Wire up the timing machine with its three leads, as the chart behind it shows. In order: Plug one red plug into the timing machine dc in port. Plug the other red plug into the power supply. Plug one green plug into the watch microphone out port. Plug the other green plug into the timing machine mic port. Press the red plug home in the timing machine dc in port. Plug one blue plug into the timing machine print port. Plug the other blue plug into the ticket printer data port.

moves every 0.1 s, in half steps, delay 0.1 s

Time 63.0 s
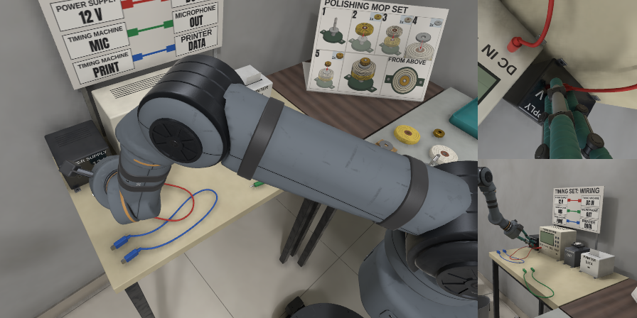C548 R428646368451559564536581453014e490550312

hold
hold
hold
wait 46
R500500500500500500515
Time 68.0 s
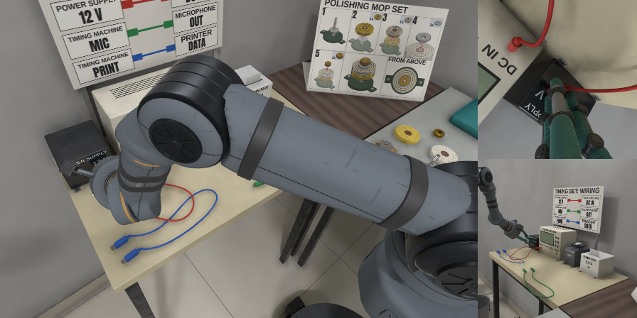C548 R428646368451559564536581453014e490550312

R500500500500500500510
hold
hold
hold
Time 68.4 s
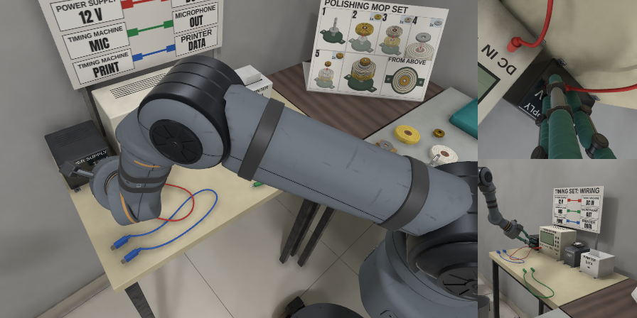C548 R428646368451559564536581453024e490550312

R506494498
R511486494
R517484489
R523484490
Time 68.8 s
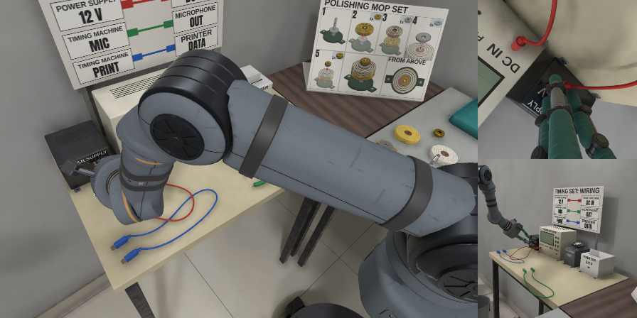C548 R430643367451559564536581453024e491547311

R528484493
R532484495500498500500
R538484500500492500500
R541484503500486500500
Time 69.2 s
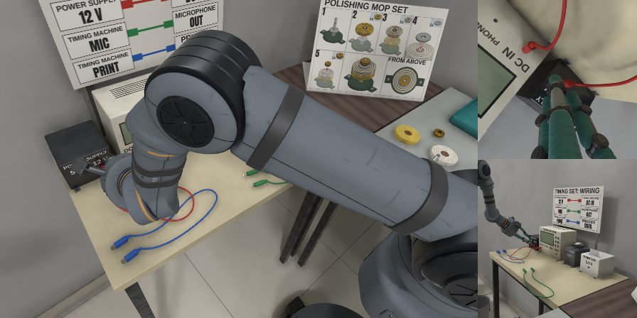C548 R437640366449559563537581454024e494541312

R545484505500482500500
R549486504500480500500
R552488504500478500500
R553490506500476500500
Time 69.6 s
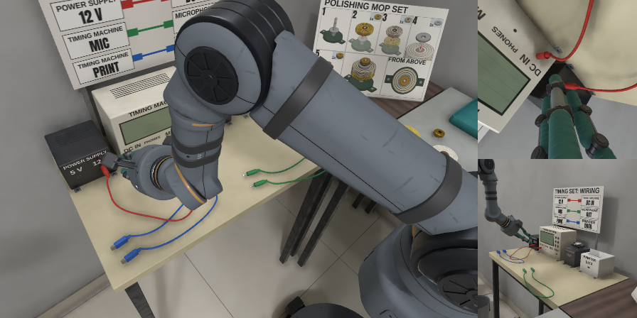C548 R447636366440559555543581460024e501535320

R559492509500474500500
R564492513500474500500
R565494514500472500500
R565496514500470500500
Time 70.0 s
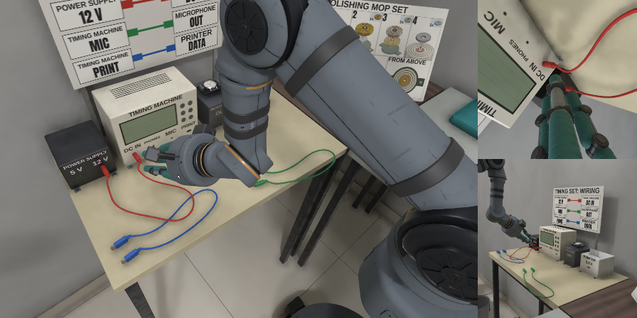C548 R460634369431559543550581469024e512532337

R568498515498470501500
R568500515498470501500
R568500515498468501500
R568502515500466500500
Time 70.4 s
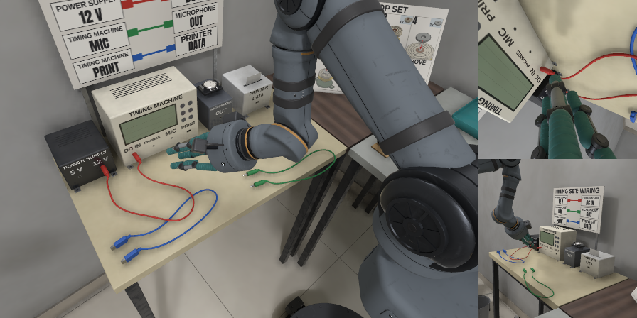C548 R475634371423558526555581480024e528532359

R569504516500468500500
R569504516500468500500
R568506518498468501500
R568506518500468500500
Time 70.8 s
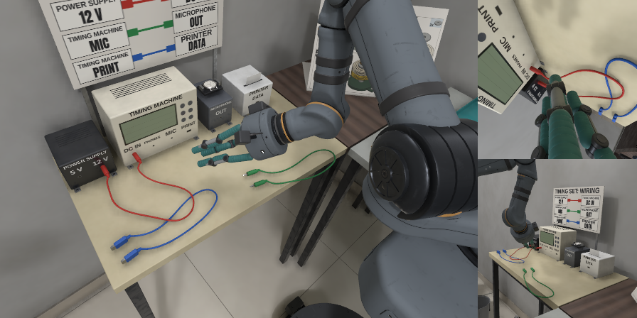C548 R489634374419558508558582493024e548533377

R568508518500468500500
R565508517500468500500
R562508517500470500500e561506538
R558510515500472500500
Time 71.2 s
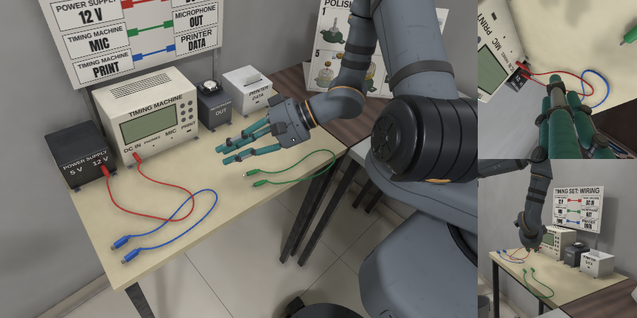C548 R503636378419557490557582506024e563534388

R554510513500474500500
R552510514502474499500
R550514514502476499500
R544516511500478500500
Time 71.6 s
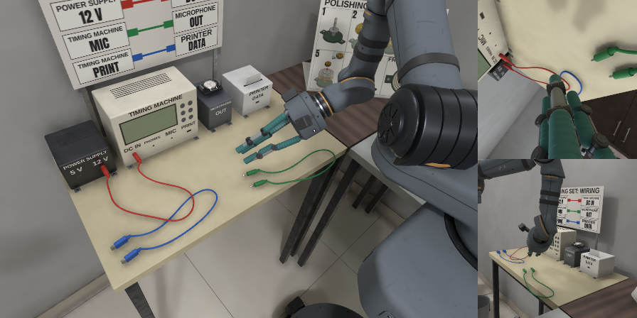C548 R514638381422557475555582518024e571537395

R540516509500480500500
R537516508500482500500
R530518509500486500500
R523520507500490500500
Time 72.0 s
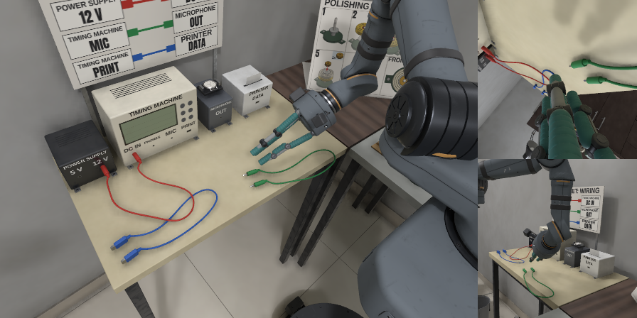C548 R522642383426557465551582525024e576541400

R512522503
R504520499
R502512499
hold
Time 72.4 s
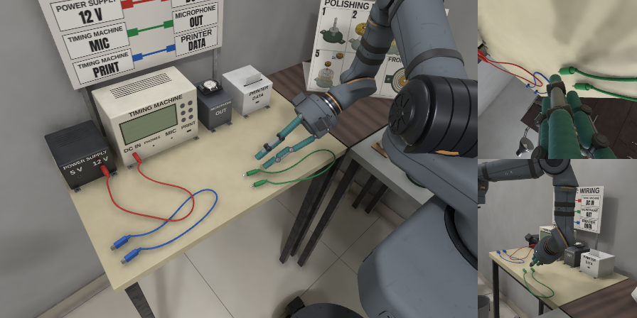C548 R524645383426557463551582526024e577545402

hold
hold
R496502498
R493506498
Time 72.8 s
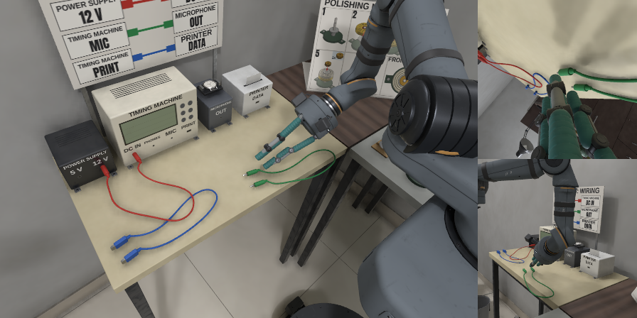C548 R524646383426557463551582526024e577545402

R490510497
R489512496502500499500
R491514495
R491516495
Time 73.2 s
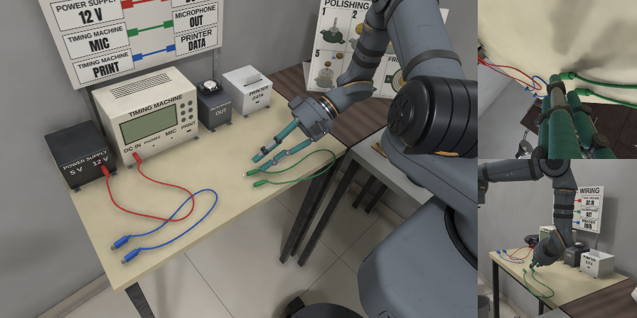C548 R521648382427557463551582526024e575547402

R490518497499500498500
R493516498
R496512498
R499510498500500500495
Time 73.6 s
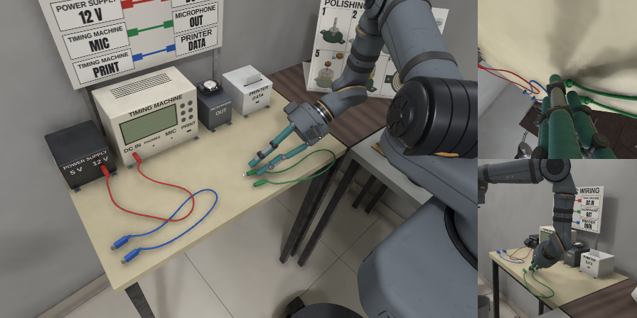C548 R520651382427558463552582526024e574550402

R500508500
R500506500
R500504500
R500504500
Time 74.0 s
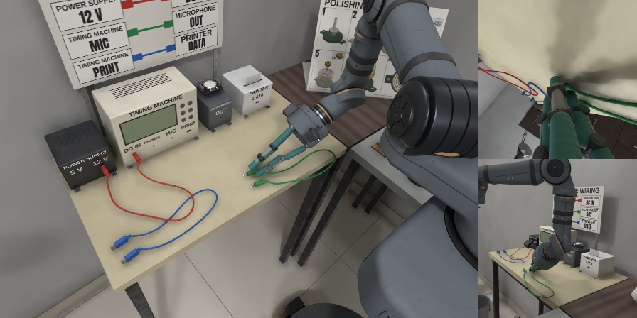C548 R520653381427558463552582525019e573552403

hold
hold
R500502500502500499481
hold
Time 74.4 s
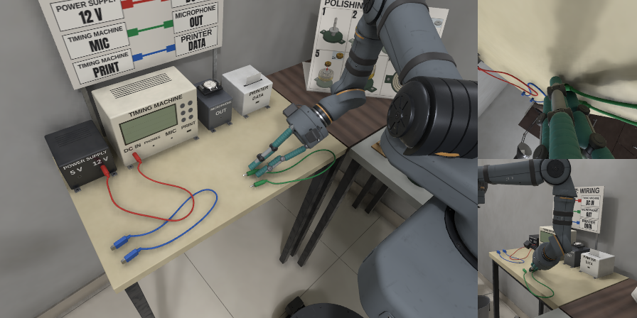C548 R520653381427558463551582526019e573552403

hold
hold
hold
hold
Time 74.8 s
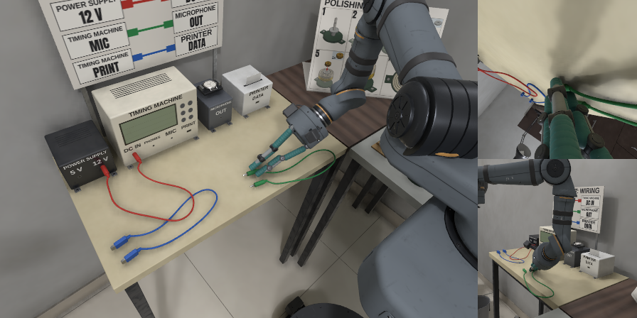C548 R520653381427558463552581526015e573551403

hold
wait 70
R500498500
R498494501
R497490502
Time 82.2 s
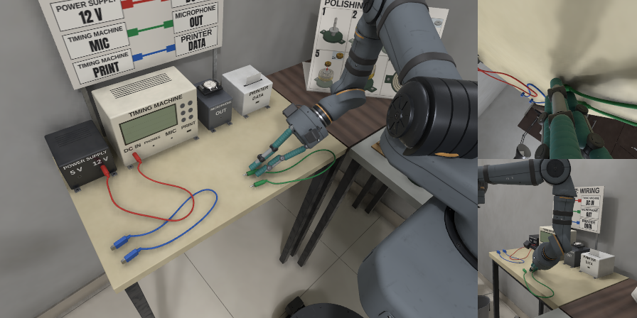C548 R520653382427558463552581526014e573551402

R498488504
R498488507498504501500
R495486509498508501500
R493486511500512500500
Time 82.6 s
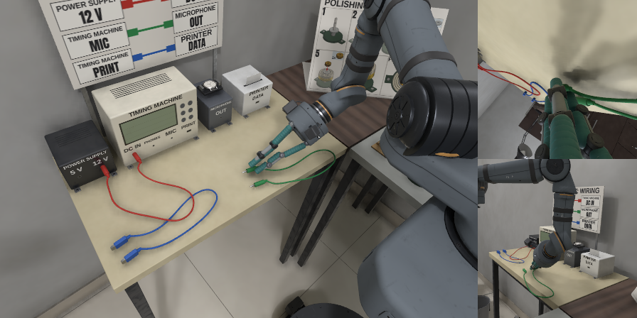C548 R519650383427558465552582525014e573549402

R492486512500516500500
R490488513500520500500
R490488516500520500500
R489488519500522500500
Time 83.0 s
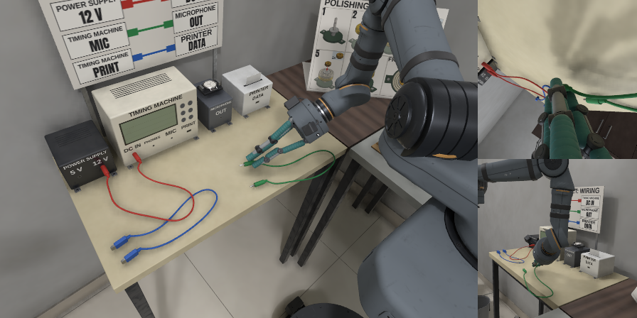C548 R517647385423558474555581518014e574545400

R487490523500524500500
R489490524501526502500e500492477
R487492523501528502500
R486494524500528500500
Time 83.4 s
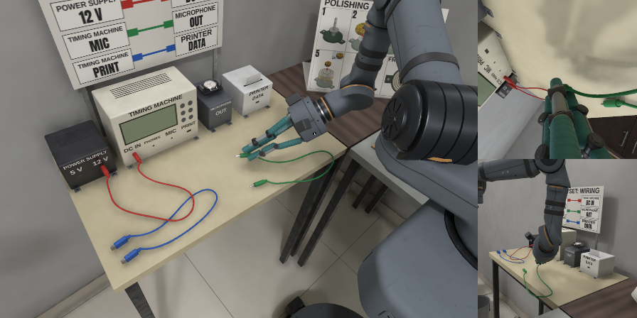C548 R515645390419558489557581508014e574543396

R486494527500528500500
R487496528500530500500
R487498526500532500500
R489498524501532502500
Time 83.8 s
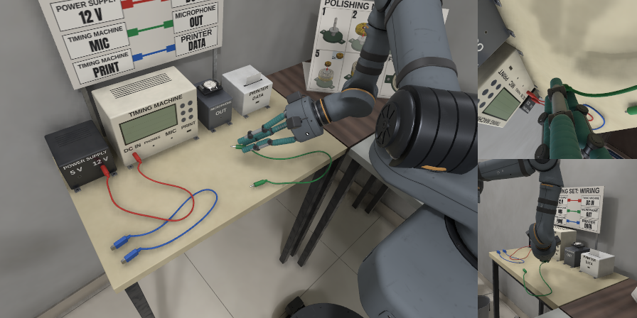C548 R512644396419558506558581495014e571542392

R488496527501532502500
R490498529500530500500
R488500527500530500500
R489500524500532500500
